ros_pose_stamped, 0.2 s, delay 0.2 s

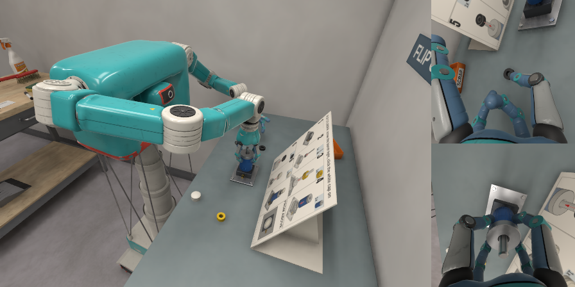R 424 81 950, 1 0 -100, 91 -40 1, 44, tips 0 -28 123, 29 0 123, 0 29 123, -28 0 123. L 402 296 927, 65 -42 -64, -53 -85 2, 36, tips 0 25 123, 98 0 106, 0 -25 124, 17 0 79. Base. Camera 611 -556 1481, -36 73 -58, 90 44 0
right_pose: {position: {x: 0.4240, y: 0.0807, z: 0.9499}, orientation: {x: 0.838, y: 0.546, z: 0.005, w: 0.001}}
right_gripper: {position: 0.0437}
right_thumb: {thumb_x: 0.0000, thumb_y: -0.0279, thumb_z: 0.1228}
right_index: {index_x: 0.0286, index_y: 0.0000, index_z: 0.1229}
right_middle: {middle_x: 0.0000, middle_y: 0.0292, middle_z: 0.1230}
right_ring: {ring_x: -0.0285, ring_y: 0.0000, ring_z: 0.1230}
left_pose: {position: {x: 0.4019, y: 0.2960, z: 0.9270}, orientation: {x: 0.870, y: -0.246, z: 0.408, w: 0.124}}
left_gripper: {position: 0.0363}
left_thumb: {thumb_x: 0.0000, thumb_y: 0.0247, thumb_z: 0.1232}
left_index: {index_x: 0.0984, index_y: 0.0000, index_z: 0.1061}
left_middle: {middle_x: 0.0000, middle_y: -0.0250, middle_z: 0.1237}
left_ring: {ring_x: 0.0172, ring_y: 0.0000, ring_z: 0.0791}
base: {forward: 0.0000, left: 0.0000, turn_left: 0.000}

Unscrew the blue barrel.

right_pose: {position: {x: 0.4247, y: 0.0805, z: 0.9517}, orientation: {x: 0.517, y: 0.856, z: 0.005, w: 0.005}}
right_gripper: {position: 0.0292}
right_thumb: {thumb_x: 0.0000, thumb_y: -0.0154, thumb_z: 0.1182}
right_index: {index_x: 0.0102, index_y: 0.0000, index_z: 0.1154}
right_middle: {middle_x: 0.0000, middle_y: 0.0102, middle_z: 0.1160}
right_ring: {ring_x: -0.0093, ring_y: 0.0000, ring_z: 0.1155}
left_pose: {position: {x: 0.4020, y: 0.2958, z: 0.9271}, orientation: {x: 0.870, y: -0.246, z: 0.408, w: 0.124}}
left_gripper: {position: 0.0364}
left_index: {index_x: 0.0983, index_y: 0.0000, index_z: 0.1058}
left_middle: {middle_x: 0.0000, middle_y: -0.0251, middle_z: 0.1236}
left_ring: {ring_x: 0.0171, ring_y: 0.0000, ring_z: 0.0797}
base: {forward: 0.0002, left: 0.0000, turn_left: 0.000}
